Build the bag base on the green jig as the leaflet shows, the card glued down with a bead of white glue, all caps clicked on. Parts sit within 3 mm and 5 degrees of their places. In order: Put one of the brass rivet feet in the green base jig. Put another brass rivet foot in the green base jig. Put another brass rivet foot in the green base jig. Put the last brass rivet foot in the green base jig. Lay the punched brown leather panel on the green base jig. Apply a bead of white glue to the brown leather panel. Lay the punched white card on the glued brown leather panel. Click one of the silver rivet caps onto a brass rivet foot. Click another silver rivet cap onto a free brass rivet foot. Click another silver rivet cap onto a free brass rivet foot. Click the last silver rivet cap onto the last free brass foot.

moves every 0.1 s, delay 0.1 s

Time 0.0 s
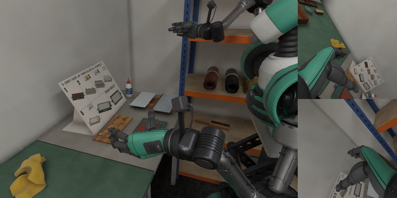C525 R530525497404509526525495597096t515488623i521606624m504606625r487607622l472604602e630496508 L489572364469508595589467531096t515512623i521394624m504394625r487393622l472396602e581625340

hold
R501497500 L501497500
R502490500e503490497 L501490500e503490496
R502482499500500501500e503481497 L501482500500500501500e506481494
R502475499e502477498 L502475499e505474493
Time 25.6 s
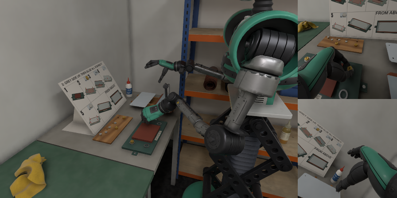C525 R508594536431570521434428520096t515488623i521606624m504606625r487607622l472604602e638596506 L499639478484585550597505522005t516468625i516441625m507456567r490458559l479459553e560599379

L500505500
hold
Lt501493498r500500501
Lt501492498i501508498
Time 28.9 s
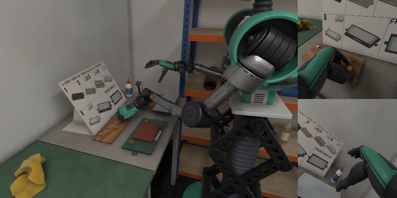C525 R508594536431570521434428520096t515488623i521606624m504606625r487607622l472604602e638596506 L467642489480586547592500539014t515473624i515433626m506456574r490460566l479461560e545590404

hold
hold
Lt499495500i500506500
hold
Li501507500
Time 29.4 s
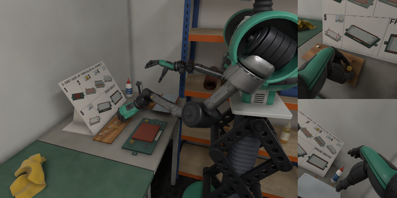C525 R508594536431570521434428520096t515488623i521606624m504606625r487607622l472604602e638596506 L467641489480586547592500539009t516471625i515437626m506456574r490460566l479461560e545590404

Lt500495500i501507500
L500501500t500495500i501507500
Lt499499499i500503499
L500501500t500494498i501506497m500500499r500500499l500500499
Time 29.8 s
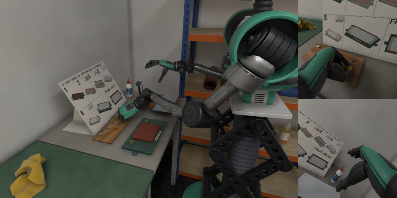C525 R508594536431569521434428520096t515488623i521606624m504606625r487607622l472604602e638596506 L467641489480586547592500539005t516469625i516441627m506456574r490460566l479461560e545590404

Lt500490497i502510496m500500497r500500497l500500497
Lt500487496i502512496
Lm500500497r500500497l501500497
L500495500m500500497r500500497l501499498
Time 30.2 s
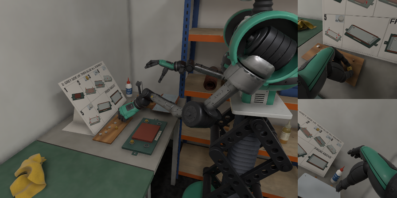C525 R508594536431570521434428520096t515488623i521606624m504606625r487607622l472604602e638596506 L467642489480586547592500539004t516468624i516442626m506456571r490460563l479461557e545590404

L500485500t500490497i502511496m500500497l501499498
L507479497500502500500t500494499i501508498m500500497r500500497l500500498
L521480492500505500500t500495499i500506498m500500497l500500498e506509476
L533487486500507500500i500506498m500500497r500499498e512513467
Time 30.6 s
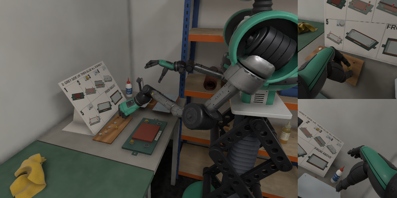C525 R508594536431570521434428520096t515488623i521606624m504606625r487607622l472604602e638596506 L471635487481586548593500536005t515469625i516442626m506456568r490460560l479460554e546592398

L541495483500508500500t501492498i501507498l500499499e517514464
L544500483500509500500t501491497i501508497m500500498l500499499e520512463
L545502483500510500500t502490497i502509497m500499498r499499498l500499499e520509462
L545502483500510500500t502489497i502511496m500499498l500499498e520506463
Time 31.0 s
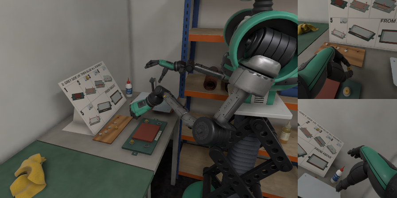C525 R508593536431569521434428520096t515488623i521606624m504606625r487607622l472604602e638596506 L489633479487586550597501524005t515468624i516442626m507456565r490459558l479459553e553597382

L545503483500510499500t502488497i502512496m500499498e520504463
L544502483500510499500r500499499e518501465
L542502484500509500500e516499467
L535502487500507500500r500499499
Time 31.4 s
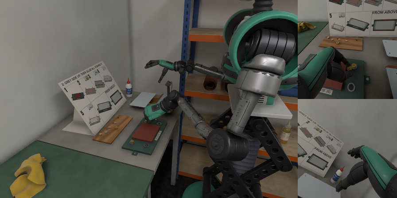C525 R508594536431570521434428520096t515488623i521606624m504606625r487607622l472604602e638596506 L508634471494586551599500511005t516468624i516442626m507455563r490458557l478458551e561598368

L526502490500506500500
L515501494
Lt501492498i501508498
L501500500t501495499i501505499m500501501r500500501
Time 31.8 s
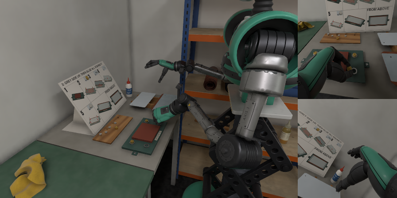C525 R508594536431570521434428520096t515488623i521606624m504606625r487607622l472604602e638596506 L515635468497586551600501506005t516468624i516442626m507455563r490458556l478458551e564597362

Lm500501502r500500502l500501501
Li501506498l501501502
L500502503m500500502r500500502
L500507509
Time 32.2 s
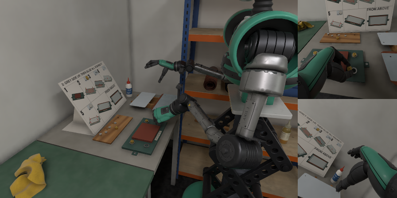C525 R508594536431570521434428520096t515488623i521606624m504606625r487607622l472604602e638596506 L515635469497586551600500506005t516469625i516442626m507456565r490458558l479459553e564597362

L500510511
L500510507
L500508503
L500507501
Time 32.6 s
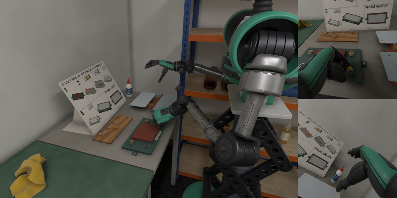C525 R508594536431570521434428520096t515488623i521606624m504606625r487607622l472604602e638596506 L515639472497586551600500506005t516469625i516442626m507455566r490458559l479459553e564598366

L500505500
hold
hold
hold
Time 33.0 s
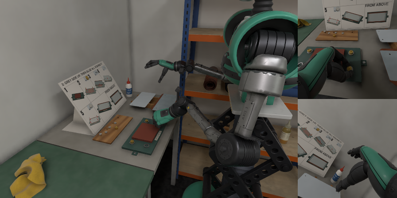C525 R508594536431570521434428520096t515488623i521606624m504606625r487607622l472604602e638596506 L515640472497586551600501506005t516468625i516441626m507455566r490458559l479459553e565598366

Lt500497499i500503499
L500501500t500501500i500501500
Li500499500
L500500500t500502500i500498500
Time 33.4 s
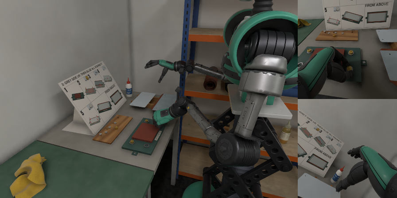C525 R508594536431570521434428520096t515488623i521606624m504606625r487607622l472604602e638596506 L515640472497586551600501506006t516469625i516440626m507455566r490458559l479459553e565598366

L500499500t500502500i500498500
L500497500t500503500i500497500
L499489499t500505500i499492499m500500502r500500502l500501502
L495481498t499502500i499494499m500499503l500502503e493497497
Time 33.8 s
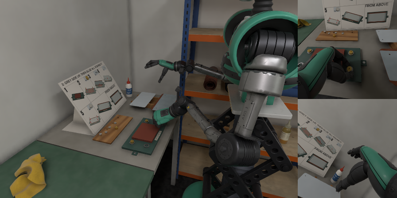C525 R508594536431570521434428520096t515488623i521606624m504606625r487607622l472604602e638596506 L515640472497586551600500506010t516472625i516438626m507455566r490458559l479459553e565598366

L484480495502496500500m500501506e491497499
L471486492504491501500m500502504r500500502l501501503e493498501
L461494489505488501500m500501504l500500502
L456500488505487502500i500501500r500500502
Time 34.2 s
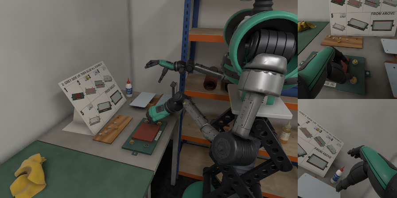C525 R508594536431570521434428520096t515488623i521606624m504606625r487607622l472604602e638596506 L504633469490583554599501516014t515473625i515432625m507457572r490458562l479461557e561597366

L455503487505486502500m499500502r500500502l500500502
L455504487505486502500e492500510
L455504487505486502500e490499511
L455503487504486502500r500501501e490499514
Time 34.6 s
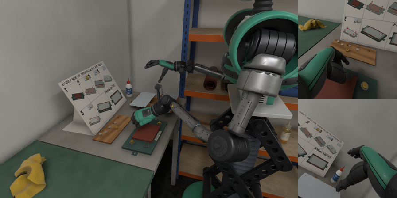C525 R508594536431570521434428520096t515488623i521606624m504606625r487607622l472604602e638596506 L486634465479579557594501534013t515473625i515433625m506457574r490458564l479461559e559598369

L457503487504487502500e490500515
L461503488504488502500e490499515
L470502492504490501500r500501501e491499513
L479501495502493501500
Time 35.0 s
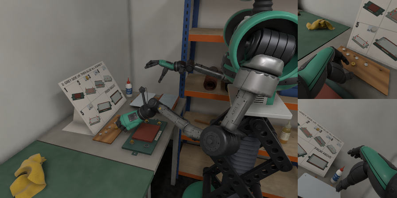C525 R508594536431570521434428520096t515488623i521606624m504606625r487607622l472604602e638596506 L466635460466575557586500552013t515473625i515433625m506457574r490459565l479461559e554597376

L490501497
L497500498500499500500
hold
hold
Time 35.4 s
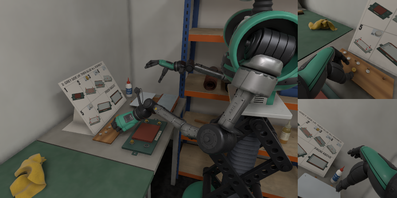C525 R508594536431570521434428520096t515488623i521606624m504606625r487607622l472604602e638596506 L463636459464574556584500554013t515473625i515433625m506457574r490460566l479461559e553597378

L498504503
L495508506
L494510508
L495511507
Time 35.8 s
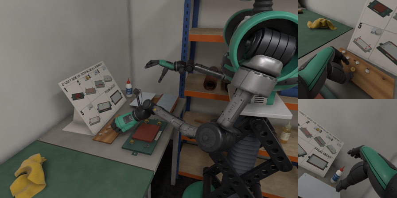C525 R508594536431570521434428520096t515488623i521606624m504606625r487607622l472604602e638596506 L462639461464575556584500554013t515473625i515433625m506457574r490460566l479461559e552597381

L495509507
L496507506
L498505503
L499502501
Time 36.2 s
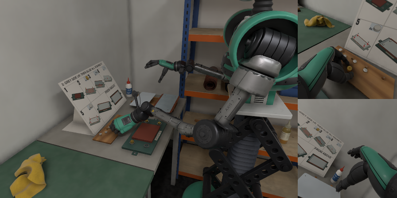C525 R508594536431570521434428520096t515488623i521606624m504606625r487607622l472604602e638596506 L460642464464574556584500554013t515473624i515433625m506457574r490460566l479461559e551596384

hold
hold
L500501500t499497500i500502500
Lt499495500i500504500
Lt499495500
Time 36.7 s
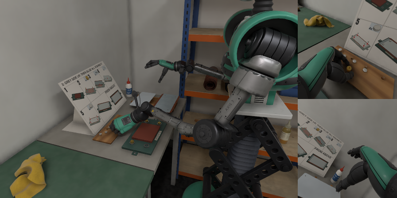C525 R508594536431570521434428520096t515488623i521606624m504606625r487607622l472604602e638596506 L460642464464574556584500554012t516472625i515434625m506457574r490460566l479461559e551596384

Lt499495500i500504500
Lt499495499i500504500
Lt499494499i500504500
Li500505500
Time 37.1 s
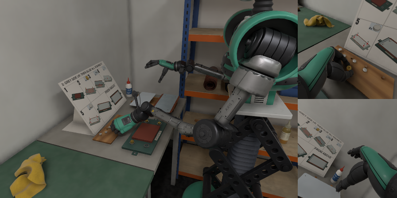C525 R508594536431570521434428520096t515488623i521606624m504606625r487607622l472604602e638596506 L460642464464574556584500554004t516467624i516439626m506457574r490460566l479461559e551596384

Lt499498499i500503499
Lt500494498i501507498m500500498r500500498l500499499
Lt500489496i501510496m500500497r500500497l501500497
L500499500l501499497
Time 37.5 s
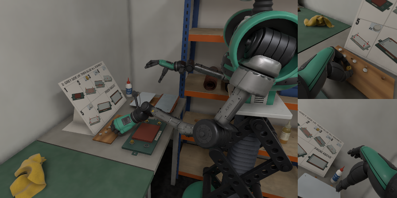C525 R508594536431570521434428520096t515488623i521606624m504606625r487607622l472604602e638596506 L460642464464574556584500554004t516467624i516440625m506457573r490460565l478461559e551596384

L500489499t500488497i502510497m500500497r500500497e495497494
L502479497t500493498i501507498m500500497r500500497l501499498e495497488
L513477488500502501500t501494499i501506499m500500497l500500498e504500476
L525484476500503500500t501496499i501505499m500500497r500500497l500500498e516503463
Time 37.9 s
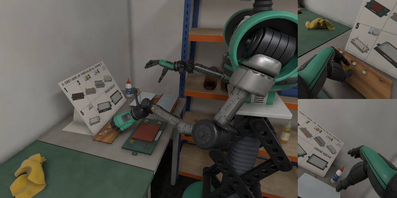C525 R508594536431570521433428520096t515488623i521606624m504606625r487607622l472604602e638596506 L462636462464574556584500553003t516466624i516439625m506456569r490460561l479460555e551596379

L533492467500504500500t501494499i501507498m500500497r500499498e523501455
L537498464500505500500t501492498i501508497m500500497r500499498l500499498e526497452
L538501463500505500500t501491497i501509497m500500497r500499498e527493450
L537502463501505500500t501489497i501509497l500499498e526488451
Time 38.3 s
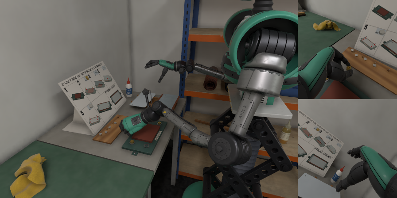C525 R508594536431569521434428520096t515488623i521606624m504606625r487607622l472604602e638596506 L477634446468575558588500548003t516466624i516440625m506456565r490459558l479460553e561595359

L537502463501505500500t501489496i501510496m500499498r499499498e525483452
L537501464500505500500l500499499e524478454
L536501465500504500500i502510497e522474457
L533501468500504501500m500499499r500499499
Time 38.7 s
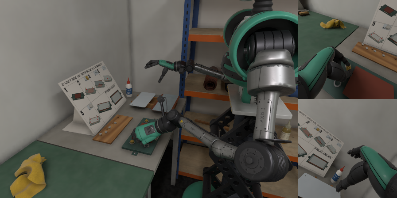C525 R508594536431570521434428520096t515488623i521606624m504606625r487607622l472604602e638596506 L493634431472574561590500543003t516465624i516440625m506455563r490458557l478458551e570586339

L526501475500504500500
L518501483500503500500
L509501491
Lt501494499i501508498
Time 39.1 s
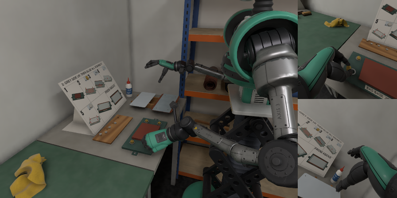C525 R508594536431570521434428520096t515488623i521606624m504606625r487607622l472604602e638596506 L501634422474574562592500539003t516465624i516440625m506454563r490457556l478458551e575578330

Lt501497500i500505499m500501501r500500501
Lm500501502r500500502l501501501
L500501501m500501503r500501502l501501502
L498505507t500495498r500501502
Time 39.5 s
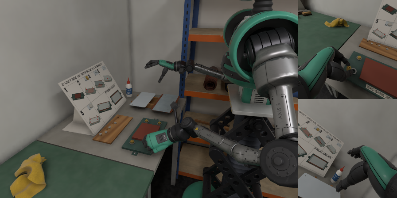C525 R508594536431570521434428520096t515488623i521606624m504606625r487607622l472604602e638596506 L501635422474574562592500539004t517466625i516440626m506456564r490458558l479459552e575578330

L495509513
L495511513
L497510509
L499509504
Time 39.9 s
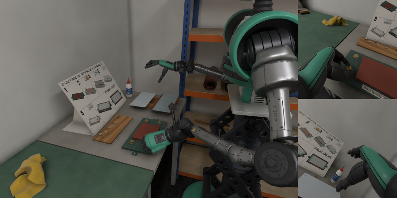C525 R508594536431570521434428520096t515488623i521606624m504606625r487607622l472604602e638596506 L499639427474574562592500539004t516466624i516439626m506456566r490458559l479459553e575583334

L500507501
L500504500
hold
Li501507497m500500501
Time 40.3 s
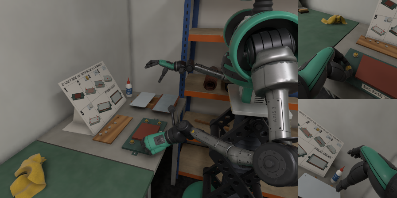C525 R508594536431570521434428520096t515488623i521606624m504606625r487607622l472604602e638596506 L499641428474574562592500539003t517465624i516439626m506456566r490458559l479459553e576585336

Lt500494499i501508497m501500500
Lt500493498i501509497m500500499r500499498l500499499
Rt500497499i500504498m500502499 Lm500499498
Rt499489495i500513494m500508496r500505498l500502499 Lt500493498m500499498l500499498
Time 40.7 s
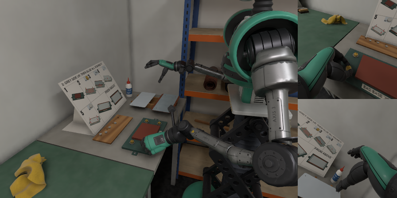C525 R508594536431570521434428520096t515488623i521606624m504606625r487607622l472604602e638596506 L499641428474574562592500539003t517465624i516439625m507456565r490458558l479459553e576585336

Rt499482489i500519488m500515490r500509495l499507495 Lr500499498
Rt501480486i500520486m500516489r500518488l498515488
Rt502486488i500513488m500515488r500519486l498516485
Rm500511492
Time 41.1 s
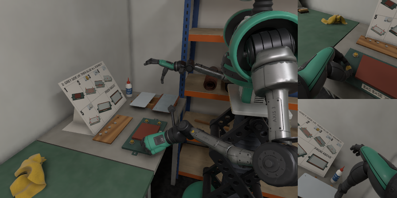C525 R508594536431570521434428520096t515468611i521625612m504622615r487620614l471614595e638596506 L499641428474574562592500539003t517465624i516439625m507455564r490457556l478458551e576585336

Rt498497497m500506495r500507493
Rt499499499l499504496
R501501500500500499500t499502502i500497503m500496503r500496503l501496504 Lt500495499i501507498m500500499
R506509498498501494500t500508507i500491508m500490508r500490509l501495505 Lt500498500i500502500
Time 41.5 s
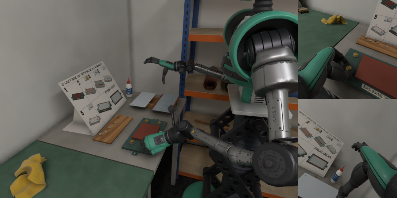C525 R508594536432570521433428520096t515464607i521629608m504629609r487630605l470620589e638596506 L499641428474574562592500539003t517465624i516439625m507455564r490457556l478458551e576585336

R512519496496501488500t500512509i500488510m500488510r500489509 L501502500t500501500i500499500m500500501
R519530493494501482500t500512508i500491507m500489508r500490508l500496503 L501501500t500501500i500499500m500500501
R523538491493502477500i500493504m500495504r500495504l500498502 Lt500502500i500498500
R525543491492502475500t500502502i500496502m500499500r500497502 L500500500t500503500i500498500
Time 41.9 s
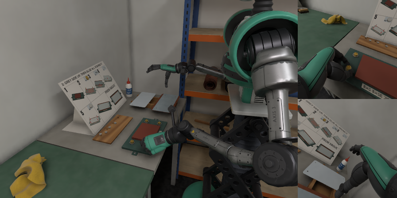C525 R515604534447583517421445526096t515476616i521618617m504617619r487618615l472613596e641595507 L499641428474574562592500539006t517466624i516437625m507455564r490457556l478458551e576585336

R526543491492502474500t500507503i500490504m500496500 L500497499t500504500i500496500e496497497
R525542492492502474500t500496498i500499501m500499501 L500488499
R523540492492502476500t500499499 L498479496t500503500m500500501r500501501l500500501
R518531494494502481500t500506502i500499500m500500501 L493474486498500504500t499502500m500501505r500502503l500502504
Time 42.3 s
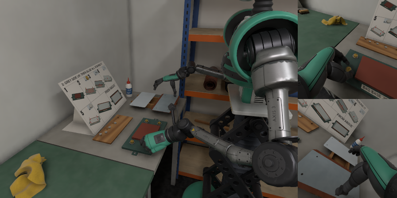C525 R528625529486599504407485534096t515477617i521613620m504615620r488616616l472613596e641595509 L499636427474574562592500539012t517471624i516433625m507455564r490457556l478458551e574582334

R513521496496501487500t500501500i500502499m500501500 L488474475496499510500t499502500m499500506l500501503
R507510497498501493500m500500499 L484478466495499513500t498502500m499501504r500502506l501502505e502477480
R502503499 L482482460495499515500m500500502l500500503e502475479
L480483458494499516500m500500502l500500503e504476481
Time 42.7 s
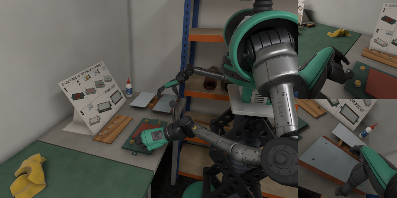C525 R532631527498600501407498536096t515479618i521615619m504615620r488616616l472613596e639595509 L493627416462573557591516539013t516473624i516433626m506456570r490460561l478460556e574576328

Rt501500500 L480485458494499516500m500500502r500500502l500500502e505479485
L480484458494499516500i499500500m500500502r500500502e505479487
Rt500500501m500500501 L480485458494499515500m500500502r500500502e505482489
Rt499500500 L481486459495498515500m500500502r500500502l500500501e505485491
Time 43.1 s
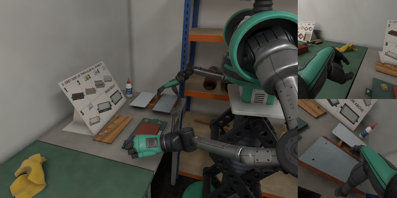C525 R531631527498600501407498536096t516479618i521615619m504615620r488616616l472613596e639595509 L482620395444566550583542537014t515473624i515433626m506456572r490460565l478460558e576564320

L483487463495499514500
L486489471496499511500m500500502
L490493480498499507500l501501501
L495496490499499504500
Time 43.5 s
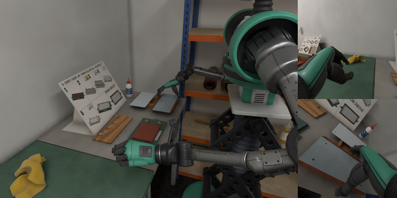C525 R531631527498600501407498536096t515479618i521615619m504615620r488616616l472613596e639595509 L475615382433558547574556536014t515473624i515433626m506456574r490460566l478460559e576560318

L499499497
L500500499
hold
Ri502502500m500502502r498504499
Ri503515491m500506500r497509496
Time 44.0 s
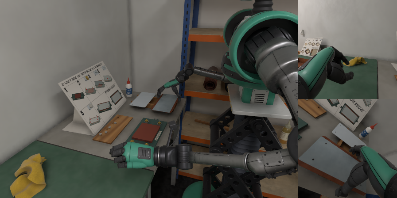C525 R531631527498600501407498536096t515479618i521615619m504615620r487616616l472613596e639595509 L474615381432557546573558536014t515473624i515433626m507456574r490460566l479461560e577560318

Ri503515491m500507499r498509496
Ri502513491m500508498r499508496
Rm500507499r500506498
Rm500506499r500505498
